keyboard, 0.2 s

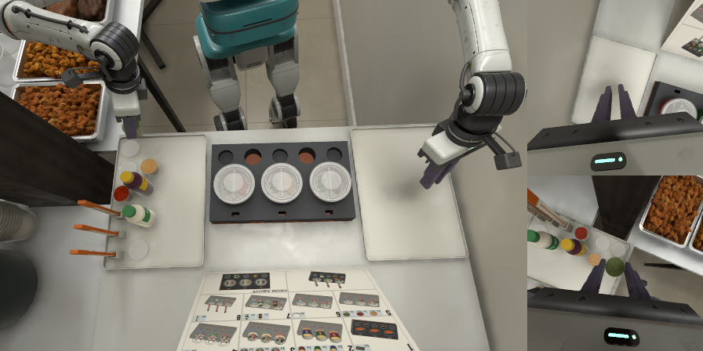R -347 658 338, -32 94 -10, -28 1 96, 45. L 366 639 186, 11 97 -23, -90 0 -44, 16. Camera 807, -2 96 30, 100 2 0

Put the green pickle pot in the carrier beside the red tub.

R> d13 r43 s1 q3 x3
